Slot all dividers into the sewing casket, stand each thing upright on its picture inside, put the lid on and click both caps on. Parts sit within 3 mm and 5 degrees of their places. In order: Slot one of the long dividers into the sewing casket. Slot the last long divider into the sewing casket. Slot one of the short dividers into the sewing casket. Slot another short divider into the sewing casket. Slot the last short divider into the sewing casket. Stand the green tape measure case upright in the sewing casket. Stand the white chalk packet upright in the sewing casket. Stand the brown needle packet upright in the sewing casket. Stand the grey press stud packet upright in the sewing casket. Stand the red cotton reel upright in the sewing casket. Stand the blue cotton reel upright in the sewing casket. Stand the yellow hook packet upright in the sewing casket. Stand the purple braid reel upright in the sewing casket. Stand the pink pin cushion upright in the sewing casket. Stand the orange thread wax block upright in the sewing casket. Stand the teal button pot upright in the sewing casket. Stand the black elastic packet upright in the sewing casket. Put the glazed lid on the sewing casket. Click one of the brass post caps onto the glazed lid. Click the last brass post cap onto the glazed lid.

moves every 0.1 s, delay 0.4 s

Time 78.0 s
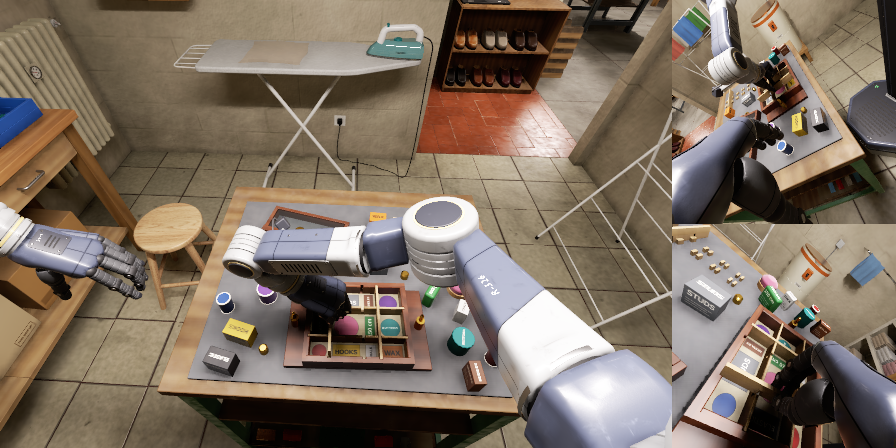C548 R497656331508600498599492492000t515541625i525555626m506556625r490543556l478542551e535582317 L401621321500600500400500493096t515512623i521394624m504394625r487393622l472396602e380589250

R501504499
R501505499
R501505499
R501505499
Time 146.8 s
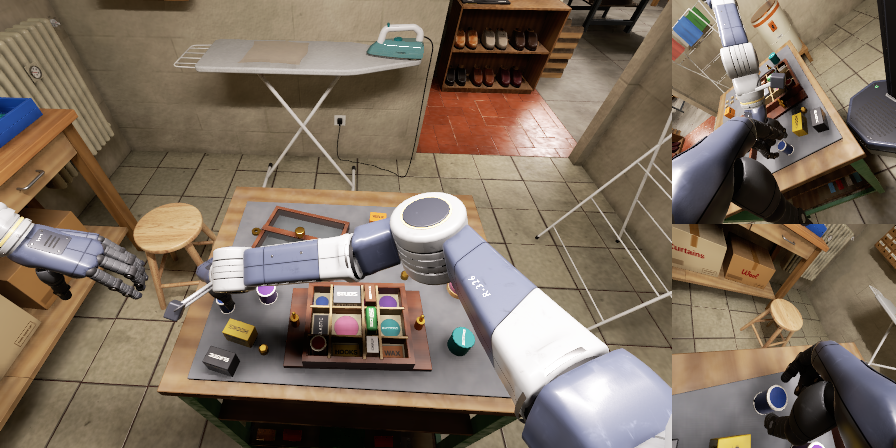C548 R438659341500600500430500572027t515518625i515576626m506543574r490540566l479539560e531580317 L401621321500600500400500493096t515512623i521394624m504394625r487393622l472396602e380589250

Rt500506499i500495499m500500499r500500499
Rt500502500i500497500m500501500r500499500
Rt500503499i500495499
Rt501509498i501490498m500500498r500500498l500501498
Rt501514497i502486497m500500497r500500497l501500497
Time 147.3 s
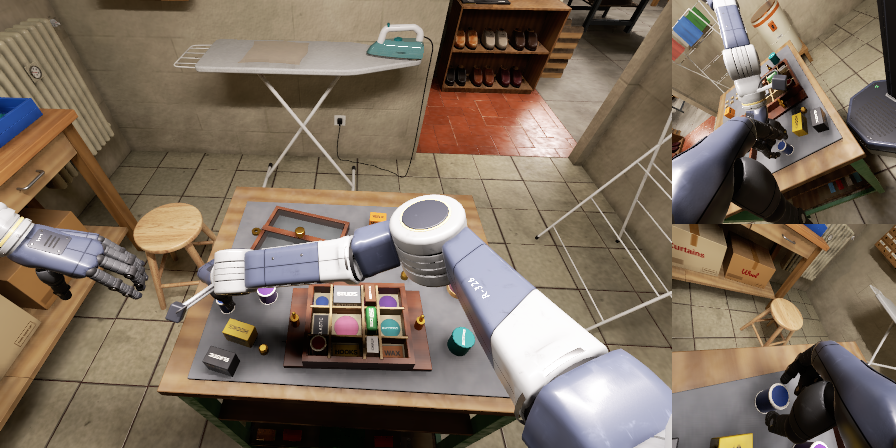C548 R438660341500600500430500572019t515523625i515571626m506543574r490540566l479539560e531581317 L401621321500600500400500493096t515512623i521394624m504394625r487393622l472396602e380589250

Rm500500497r500500497l501501497
Rt501513497m500500497r500500497l501501497
Rm500500497r500500497
Rm500500497r500500497l500500498
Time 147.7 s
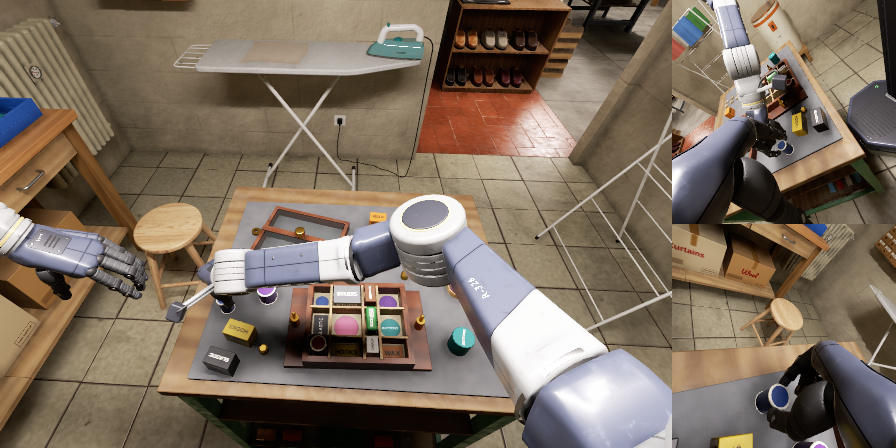C548 R438660341500600500430500572016t515525624i515568625m506544574r490540566l478539559e531581317 L401621321500600500400500493096t515512623i521394624m504394625r487393622l472396602e380589250

Rm500500497r500500497l500500498
hold
R501498499m500500497r500501497l500501498
R501490499e499492502
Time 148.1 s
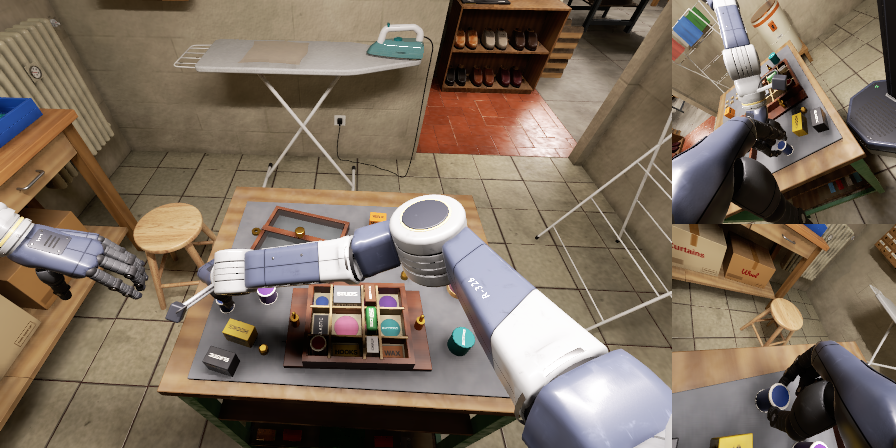C548 R438660341500600500430500572014t515526624i516567625m506544569r490540562l479540555e531581317 L401621321500600500400500493096t515512623i521394624m504394625r487393622l472396602e380589250

R501481499m500500497l500501498
R502471499m500501498r499501499
R505464499500502500500
R518463499500507500500e515478508
